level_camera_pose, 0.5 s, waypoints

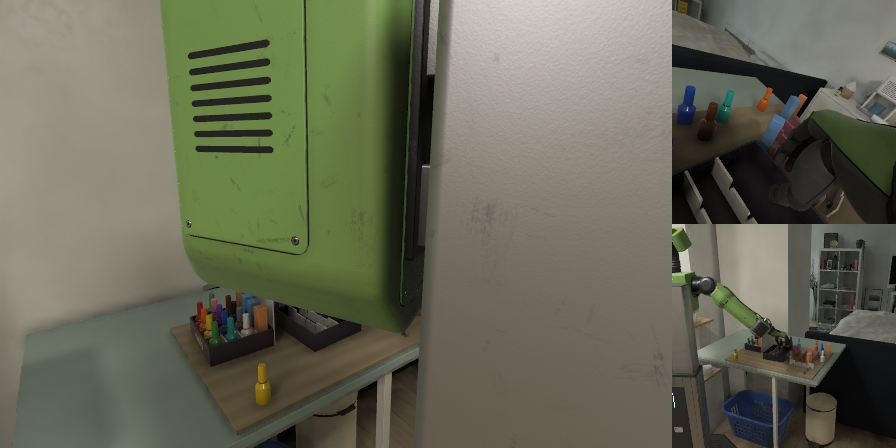R -27 392 901, -5 98 21, 37 -18 91, 23, tips 15 28 125, 23 66 125, 6 66 125, -10 40 66. Base. Camera 1310, 0 22 98, 100 0 0
R493598475495598521537482591023t500500500i500500500m500500500r500500500 B500500500

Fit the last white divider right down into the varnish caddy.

R507597486507596526482475595023
